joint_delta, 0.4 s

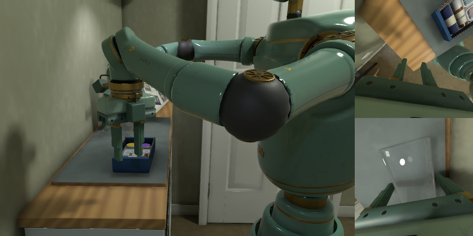R joints 103 28 -109 61 -106 89 -85, 635 -246 32, 1 0 -100, 100 0 1, 110. L joints 88 47 -69 101 129 -129 46, 520 249 117, 0 0 -100, -79 -62 0, 37. Torso joints 253. Base. Camera 424 818 349, -1 -96 -26, -100 1 1

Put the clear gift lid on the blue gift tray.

R490497501496499490504500 B500500500
